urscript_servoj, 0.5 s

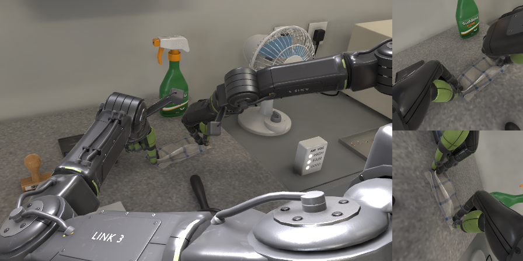R joints 84 11 -101 72 -128 53 -146, 622 1 20, 18 -27 -95, 80 60 -2, 0, tips 9 39 126, 17 48 125, 6 45 64, -10 43 56, -22 42 52. L joints 59 35 -62 81 57 -55 43, 613 127 18, -6 -34 -94, -100 9 3, 0, tips 8 -43 125, 18 -50 125, 7 -45 64, -10 -43 56, -22 -42 51. Torso joints 427. Camera -58 380 531, 75 -40 -52, -45 -89 4
servoj([1.4722, 0.1971, -1.7634, 1.2497, -2.2351, 0.9264, -2.5541]) # right
rq_move(255) # right
set_thumb([0.009, 0.039, 0.126]) # right
set_index([0.017, 0.048, 0.125]) # right
set_middle([0.006, 0.045, 0.064]) # right
set_ring([-0.010, 0.043, 0.056]) # right
set_little([-0.022, 0.042, 0.052]) # right
servoj([1.0380, 0.6051, -1.0841, 1.4084, 0.9997, -0.9565, 0.7486]) # left
rq_move(255) # left
set_thumb([0.008, -0.043, 0.125]) # left
set_index([0.018, -0.050, 0.125]) # left
set_middle([0.007, -0.045, 0.064]) # left
set_ring([-0.010, -0.043, 0.056]) # left
set_little([-0.022, -0.042, 0.051]) # left
set_torso([0.427])

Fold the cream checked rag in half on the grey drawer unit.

servoj([1.4659, 0.2076, -1.7693, 1.2675, -2.2513, 0.9242, -2.5366]) # right
rq_move(214) # right
set_thumb([0.016, 0.025, 0.125]) # right
set_index([0.015, 0.072, 0.126]) # right
set_middle([0.006, 0.043, 0.073]) # right
set_ring([-0.010, 0.041, 0.065]) # right
set_little([-0.021, 0.040, 0.059]) # right
servoj([1.0274, 0.6169, -1.0838, 1.4331, 0.9903, -0.9573, 0.7630]) # left
rq_move(215) # left
set_thumb([0.016, -0.024, 0.124]) # left
set_index([0.014, -0.071, 0.126]) # left
set_middle([0.007, -0.044, 0.073]) # left
set_ring([-0.010, -0.041, 0.062]) # left
set_little([-0.021, -0.040, 0.056]) # left
